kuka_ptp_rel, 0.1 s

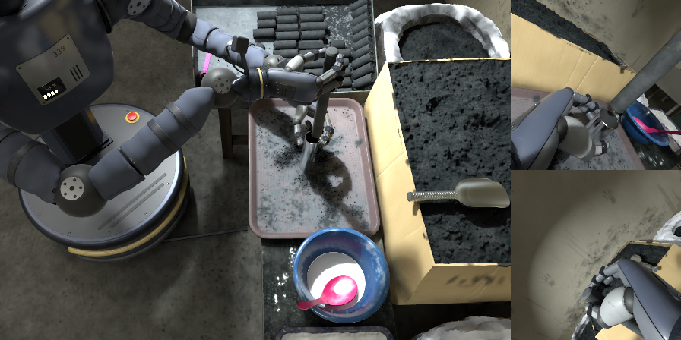R joints 80 -15 -75 73 14 -34 145, 525 377 446, -4 100 -9, 100 4 1, 19, tips 15 30 123, 23 64 125, 6 65 125, -10 43 56, -22 42 51. L joints -15 31 19 104 72 -30 38, 523 385 125, 62 -71 -35, -75 -66 0, 37, tips 15 -20 125, 24 -72 126, 6 -73 126, -10 -41 66, -21 -39 60. Torso joints 380. Camera 837 -159 1115, -32 34 -88, 71 70 1

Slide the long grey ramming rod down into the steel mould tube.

R: GRIP(4.3)
L: GRIP(22.2)
L: SET_thumb({thumb_x 0.8, thumb_y -10.9, thumb_z -2.8})
L: SET_index({index_x 0.1, index_y 4.5, index_z -1.8})
L: SET_middle({middle_x 0.0, middle_y 4.4, middle_z -1.6})
L: SET_ring({ring_x 0.0, ring_y 0.0, ring_z -2.0})
L: SET_little({little_x -0.3, little_y 0.0, little_z -2.1})
